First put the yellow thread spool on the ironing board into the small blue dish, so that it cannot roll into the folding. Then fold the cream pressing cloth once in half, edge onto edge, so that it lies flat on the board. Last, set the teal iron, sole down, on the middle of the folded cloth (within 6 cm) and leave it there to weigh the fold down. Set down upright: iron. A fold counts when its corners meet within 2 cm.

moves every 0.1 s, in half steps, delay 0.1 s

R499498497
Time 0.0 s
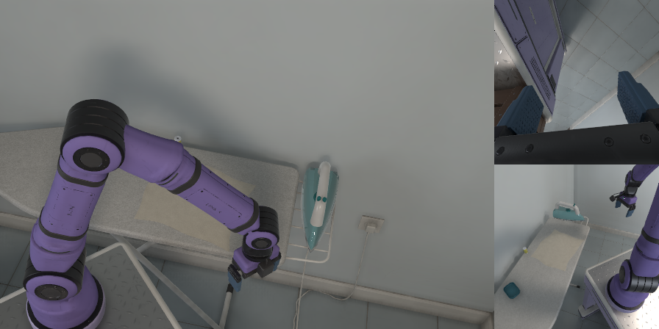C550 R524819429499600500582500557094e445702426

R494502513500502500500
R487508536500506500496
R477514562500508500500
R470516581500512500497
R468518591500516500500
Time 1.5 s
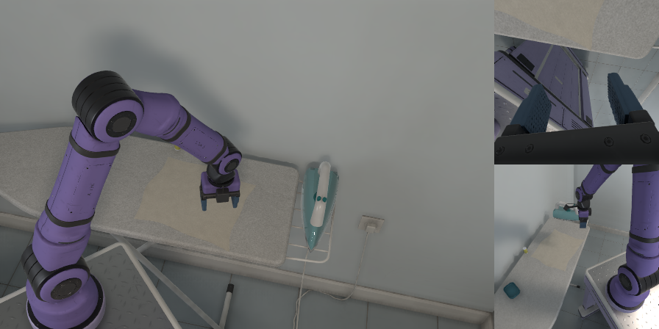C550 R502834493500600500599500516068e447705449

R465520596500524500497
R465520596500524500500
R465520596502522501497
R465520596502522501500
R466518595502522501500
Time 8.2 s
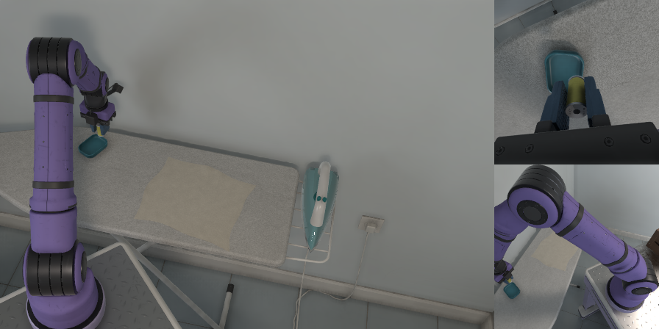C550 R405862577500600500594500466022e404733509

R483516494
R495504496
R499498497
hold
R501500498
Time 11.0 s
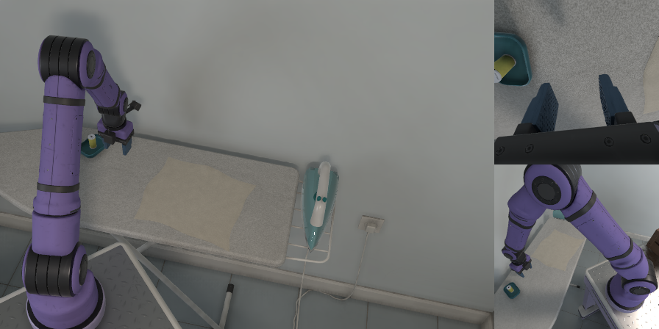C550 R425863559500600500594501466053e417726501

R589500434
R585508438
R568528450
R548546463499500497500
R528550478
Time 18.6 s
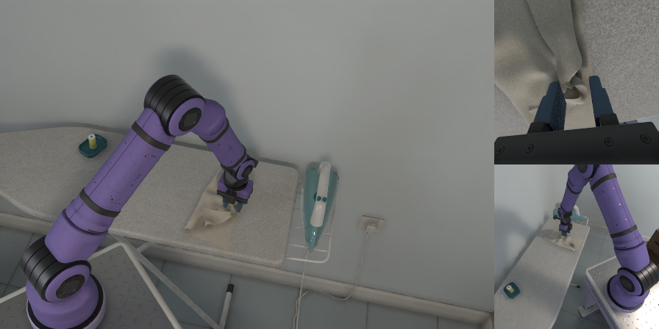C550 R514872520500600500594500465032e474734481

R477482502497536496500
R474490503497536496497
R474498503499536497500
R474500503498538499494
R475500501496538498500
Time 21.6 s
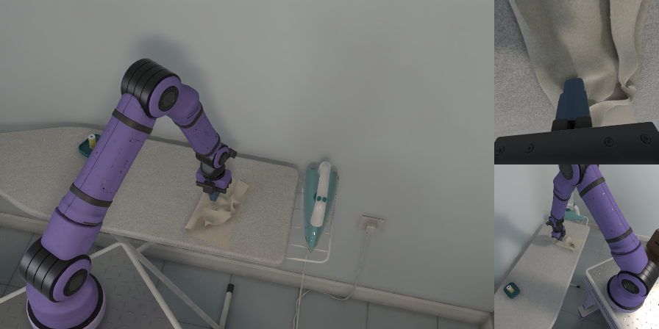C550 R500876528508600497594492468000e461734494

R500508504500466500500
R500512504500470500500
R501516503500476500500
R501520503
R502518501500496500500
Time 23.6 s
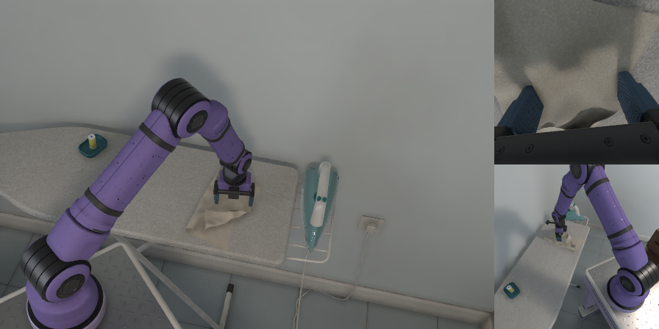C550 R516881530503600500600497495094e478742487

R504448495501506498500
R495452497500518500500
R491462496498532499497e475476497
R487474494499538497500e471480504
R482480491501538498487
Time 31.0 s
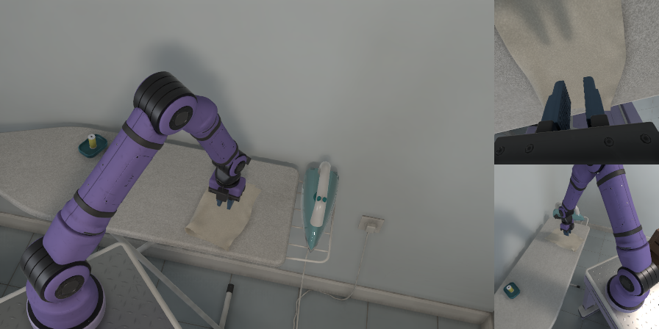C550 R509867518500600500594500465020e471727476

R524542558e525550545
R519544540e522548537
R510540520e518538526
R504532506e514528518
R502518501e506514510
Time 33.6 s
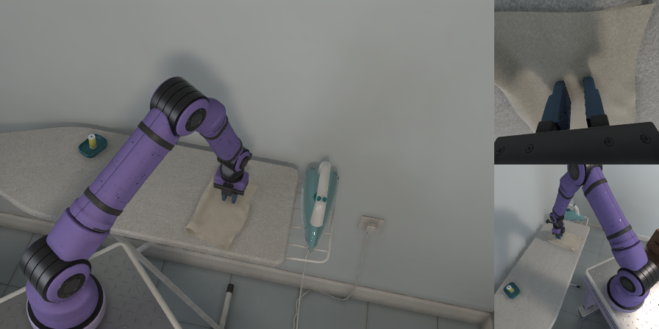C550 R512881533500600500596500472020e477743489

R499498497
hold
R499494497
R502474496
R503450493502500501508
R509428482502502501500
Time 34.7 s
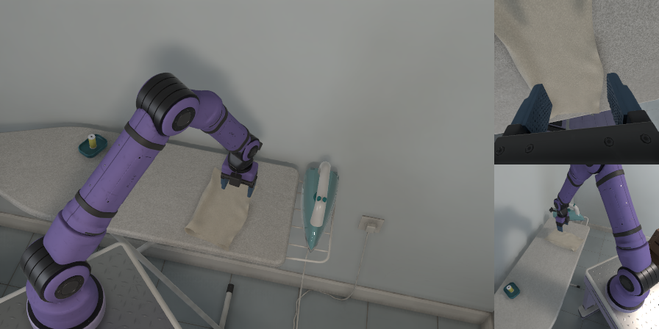C550 R517860525500600500595500468070e472729476

R513476477
R504490491500502500500
hold
R499498497500500500500
R501498498
R521490499
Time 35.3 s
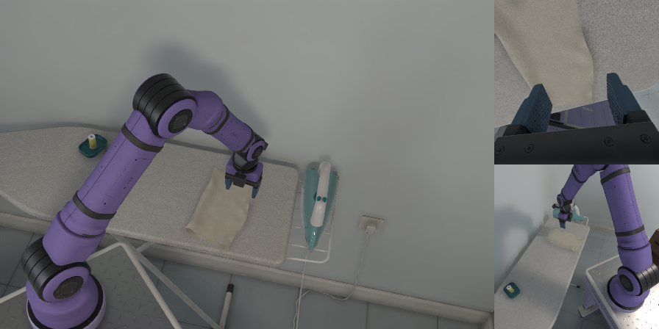C550 R520854520500600500594500466070e471725472

R543482498500498500500
R564476495500496500500
R579472497500496500500
R588468497500496500500
R592468497500494500500
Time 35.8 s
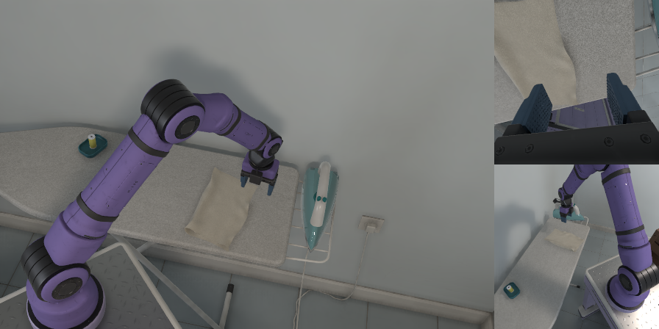C550 R533850521500600500595500468070e476728470

R595472496500494500500
R594478498500494500500
R594486498501494498500
R594494498501494498500
R586502496e552556498
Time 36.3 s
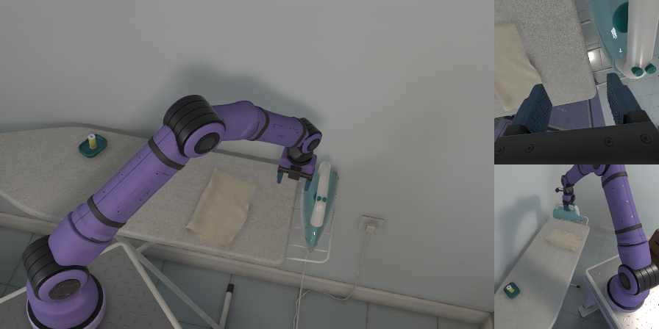C550 R556844521499600500596501473070e488738469

R579508497500498500500
R565510498
R549510499
R528506498
hold
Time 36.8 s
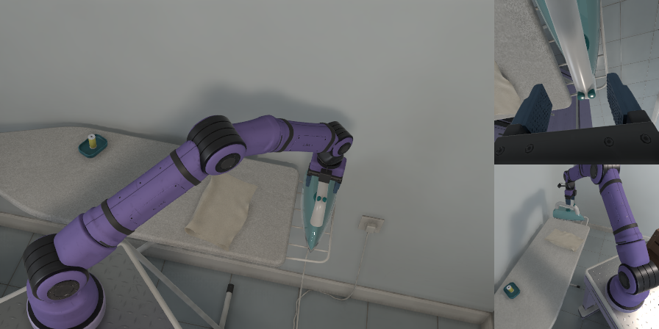C550 R577845521499600500597501475070e499752469

R499498497
hold
R500500500501500498494
R503518512
R506536525500500500495
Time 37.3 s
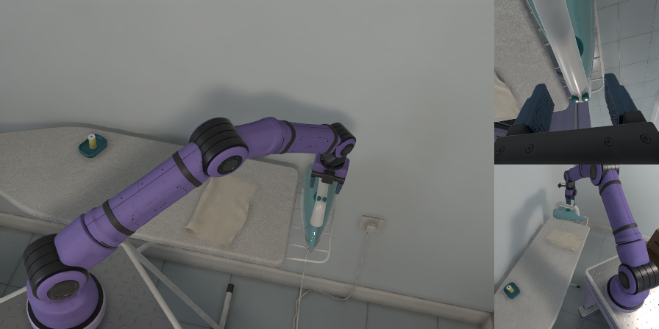C550 R580847522500600500597500475064e500753470

R506550525
R502554514500498500500
R500546504
R500530500
R499516497
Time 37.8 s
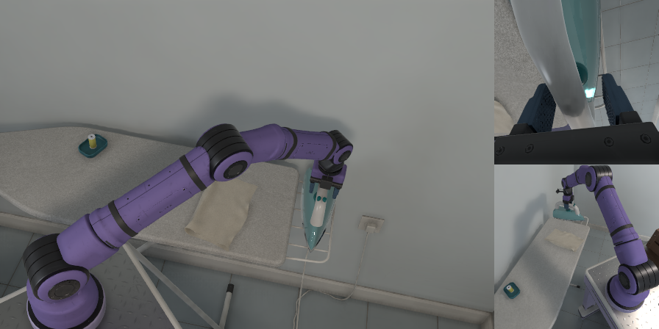C550 R581860527500600500597500476060e504763474

hold
hold
R499496497500500500460
R498496499500500500460
R500498500500500500460
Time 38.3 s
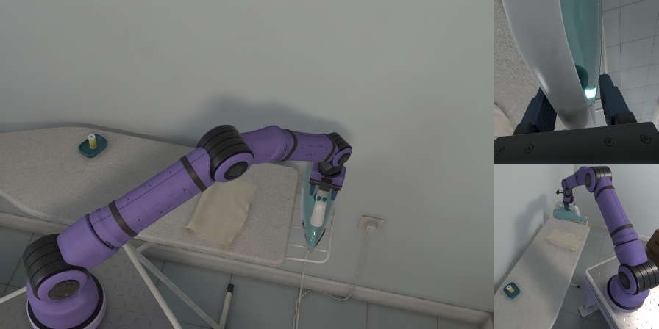C550 R581861526500600500597500476043e504764475

R501498498501500498467
hold
R502498496
hold
hold
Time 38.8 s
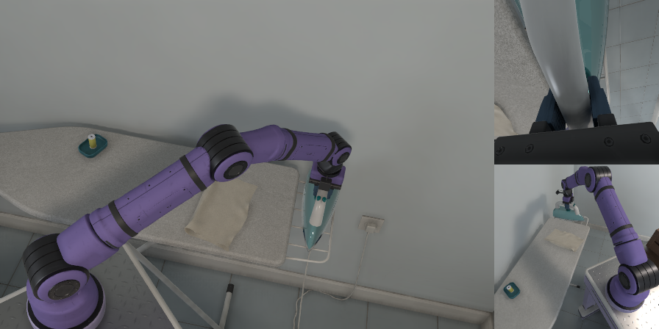C550 R581861527500600500597500476029e504764475

hold
R502480496
R502458496
R499428497
R490404498
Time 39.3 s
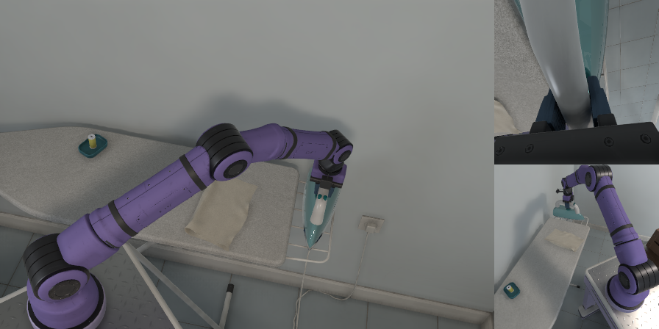C550 R581857526500600500597500476029e503762474

R459414498
R426438498
R402466498500502500500
R395480497499504502500e449434491
R393488498501504503500
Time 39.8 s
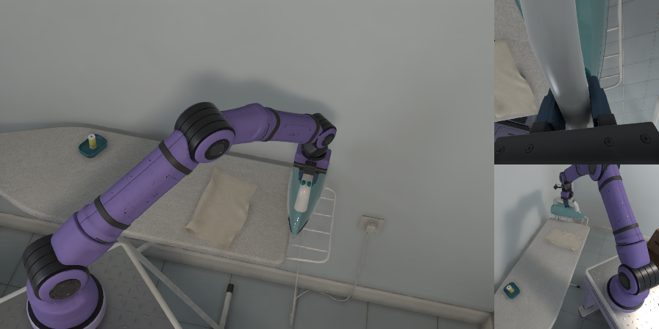C550 R564843526501600500597499475029e492744472

R393488498502504501500
R393488498500506500500
R392488500499508502500
R394488499500506500500
R391490497500506500500
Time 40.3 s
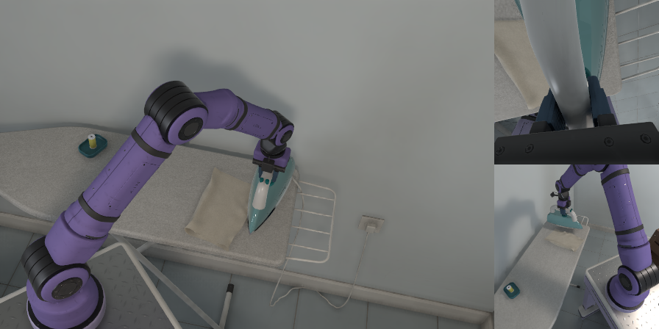C550 R535843526500600500595500469029e477729470

R393490496
R400490497501502503500
R412498498
R426510498
R453524497
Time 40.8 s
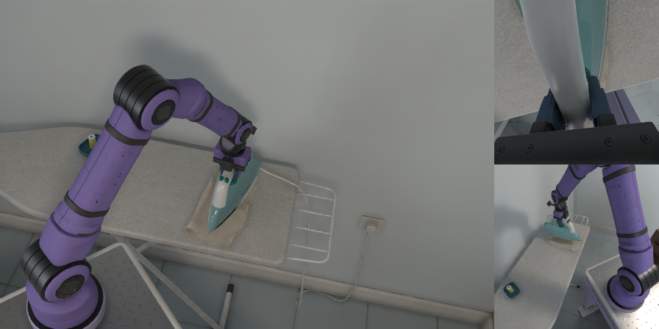C550 R508845526500600501594500465029e462719470

R472532498
R489530495
R495520497
R499504497
R499494497
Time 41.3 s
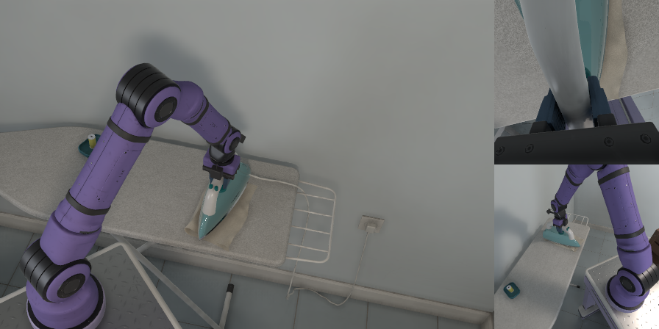C550 R503854526500600500594500466029e462722475

hold
hold
hold
hold
hold
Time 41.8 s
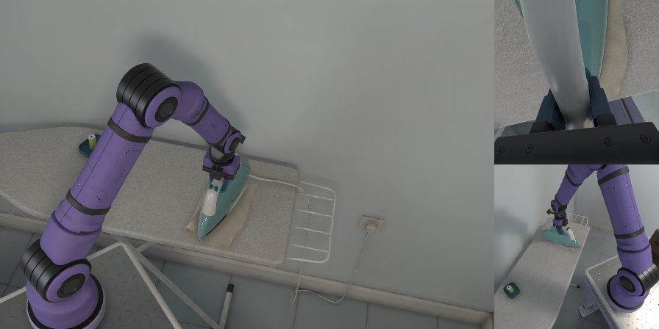C550 R503854526500600500594500466029e463722475

hold
hold
hold
hold
hold
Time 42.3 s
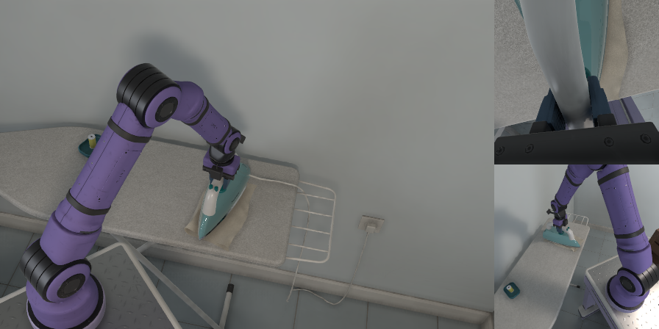C550 R503854526500600500594500466029e463722475

hold
R499492497
R499496497
R499500497
R499502497
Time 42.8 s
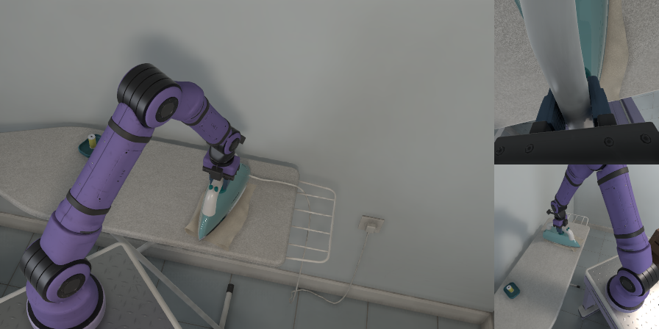C550 R503855526500600501594500466029e463722475

R499502497
R499502497
R499488497
hold
hold
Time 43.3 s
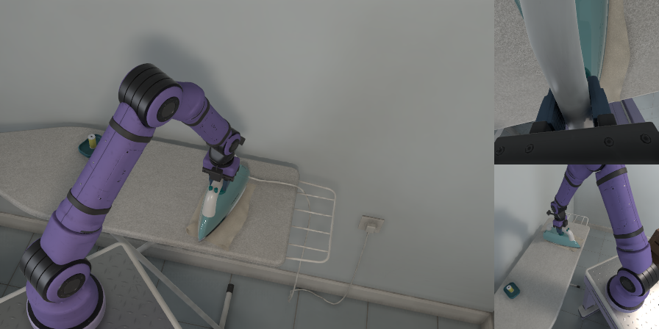C550 R503856526500600500594500466029e463723476

hold
hold
hold
R499492497500500500500
R499502497500500500536
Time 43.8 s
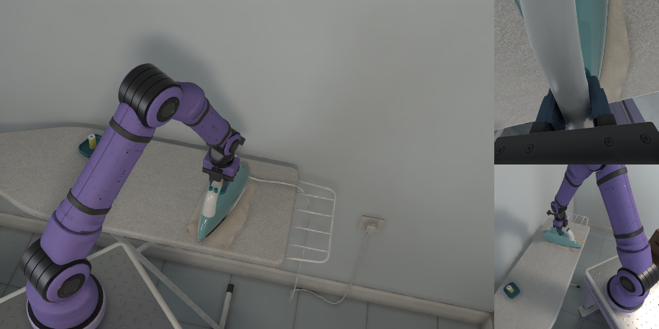C550 R503856525500600500594500466029e463723476

hold
R499498497
hold
hold
hold
R499476497
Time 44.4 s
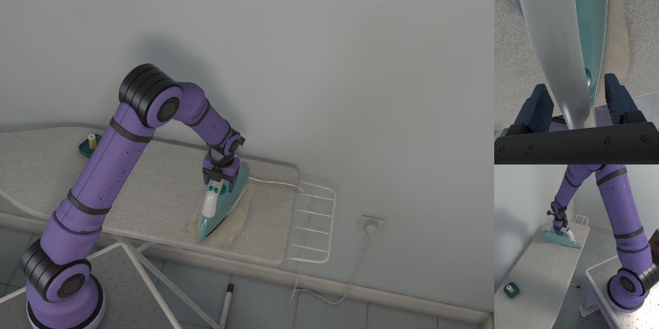C550 R503856526500600500594500466065e464723476

R500450496
R496426489
R494416484
R490418473
R488428465
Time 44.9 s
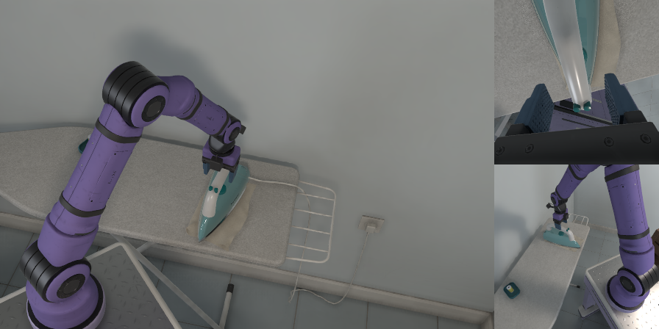C550 R502840523500600500594500466065e457716469

R485442462
R486456465
R492476479
R497492492
hold
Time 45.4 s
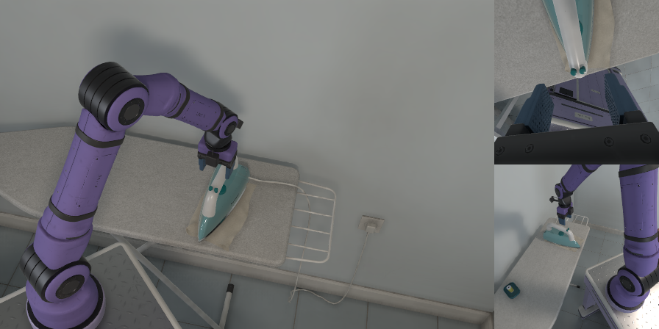C550 R500829516500600500594500466065e448709459

R499498497
hold
hold
hold
hold
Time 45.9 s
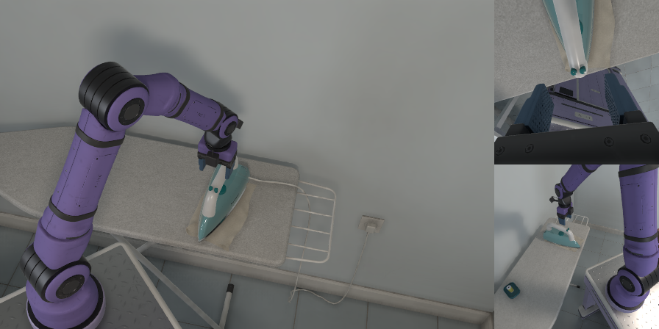C550 R500829516500600500594500466065e448709459

hold
hold
hold
hold
hold
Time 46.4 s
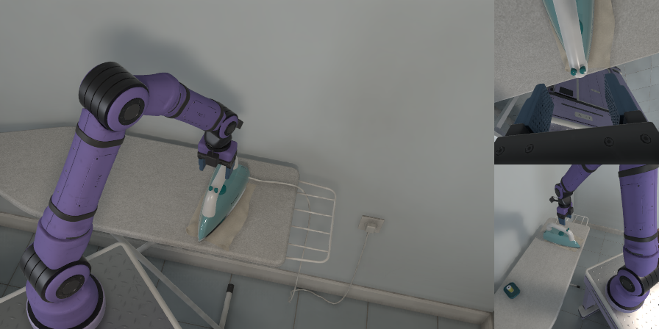C550 R500829516500600500594500466065e448709459

done
